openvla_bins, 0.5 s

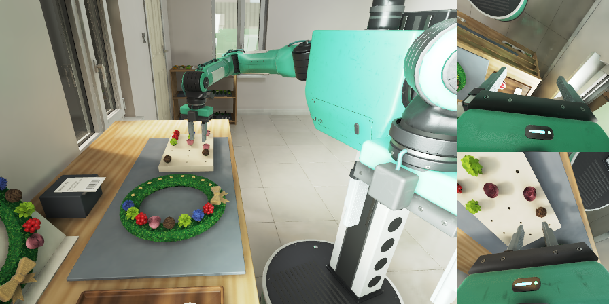R -116 -56 984, -1 91 43, 94 15 -30, 39. L 191 114 304, 0 90 43, 35 40 -84, 110. Base. Camera 485, 1 -90 -43

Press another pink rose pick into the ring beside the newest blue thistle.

145 127 172 130 65 97 91 128 128 128 128 128 128 255 128 128 128
